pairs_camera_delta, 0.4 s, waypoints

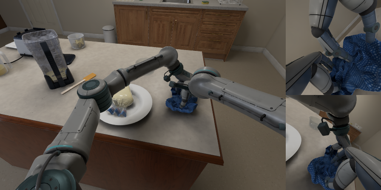R 172 22 644, -12 69 71, 27 -67 69, 43, tips 15 17 122, 21 74 123, 4 74 123, -12 75 119, -28 77 107. L 210 -8 741, 3 66 75, -98 -13 16, 40, tips 15 -20 122, 21 -75 123, 4 -75 123, -13 -75 119, -27 -77 107. Camera 1419, 0 -74 -68

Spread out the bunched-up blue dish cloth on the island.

R: position x=+3 y=-2 z=+18 rotation rx=+0.8 ry=+0.2 rz=+1.1 grip=-2 thumb thumb_x=+0 thumb_y=+3 thumb_z=+0 index index_x=+0 index_y=+1 index_z=+0 middle middle_x=+0 middle_y=+0 middle_z=+0 ring ring_x=+0 ring_y=+0 ring_z=+0 little little_x=+1 little_y=-2 little_z=+1 | L: position x=+0 y=+6 z=+6 rotation rx=-0.3 ry=+0.1 rz=-0.1 grip=+1 thumb thumb_x=+6 thumb_y=+1 thumb_z=+1 index index_x=+0 index_y=+0 index_z=+0 middle middle_x=+0 middle_y=+0 middle_z=+0 ring ring_x=+0 ring_y=+1 ring_z=+0 little little_x=+0 little_y=+1 little_z=+0
